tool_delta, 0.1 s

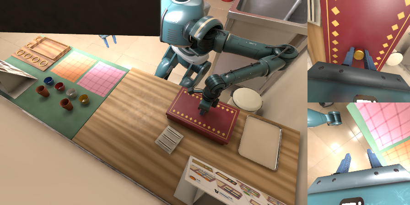R -325 675 911, 0 100 1, -77 1 -64, 50. L 220 702 389, 0 100 -1, 51 1 86, 29. Base. Camera 785, -4 85 53, 100 5 0

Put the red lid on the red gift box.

R500500500 L500500504500500500471 B500500500
